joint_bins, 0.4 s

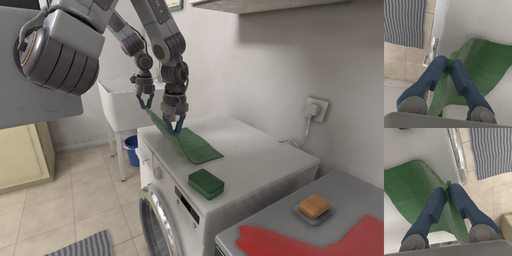R joints 151 -11 0 130 -10 -20 -67, 311 -189 143, 0 0 -100, -97 23 0, 4. L joints 140 -8 26 107 12 -32 -85, 372 79 144, 0 0 -100, 97 -23 0, 4. Torso joints 533. Base. Camera -42 -631 399, 64 66 -40, 73 -68 5

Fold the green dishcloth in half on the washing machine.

94 133 116 86 131 130 121 19 93 114 115 70 127 117 120 0 128 128 128 128
